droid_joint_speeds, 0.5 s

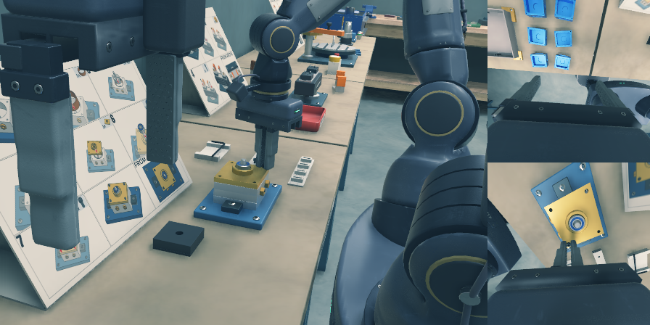R joints 11 14 20 125 -34 51 -36, 340 -205 77, -1 -2 -100, 94 -34 -1, 7. L joints -9 -11 -19 97 -23 90 -11, 303 385 283, 0 0 -100, 0 -100 0, 110. Torso joints 529. Base. Camera 167 625 402, 23 -90 -36, -96 -27 7

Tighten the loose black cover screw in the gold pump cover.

[-0.18, -0.02, -0.25, -0.01, 0.14, -0.05, 1.88, 1.00, 0.00, 0.00, 0.00, 0.01, 0.00, -0.01, 0.00, 0.00, 0.002, 0.000, 0.000, 0.000]
